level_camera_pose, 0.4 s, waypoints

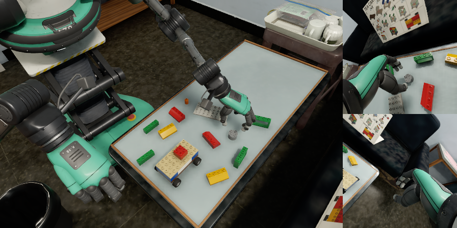R -168 441 201, 0 100 0, 77 0 -63, 29, tips 15 25 124, 24 69 125, 6 69 125, -10 40 66, -22 39 60. L 160 622 476, 0 100 0, -96 0 28, 47, tips 15 -16 124, 24 -78 125, 6 -78 125, -10 -40 66, -22 -39 60. Camera 699, -6 76 65, 100 8 0
R458610300500600500577500437029t500500500i500500500m500500500r500500500l500500500 L540656369500600500404500528047t500500500i500500500m500500500r500500500l500500500

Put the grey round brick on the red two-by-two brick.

Rr500500499 L540667369500600500404500528047t500499500i500501500m500501500r500500499l500500499
